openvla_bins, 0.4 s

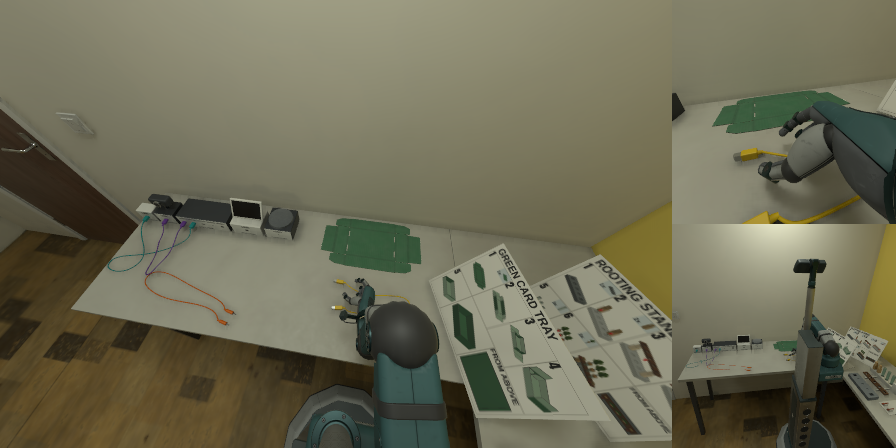R 61 243 861, -48 -4 87, 67 -66 34, 31, tips 22 15 125, 21 82 126, 5 40 64. Base. Head 100 54. Camera 877, 0 -59 -81

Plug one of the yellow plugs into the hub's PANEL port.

128 128 128 128 128 128 21 128 139 128 128 128 128 128 128 128 128 128 128 128 128
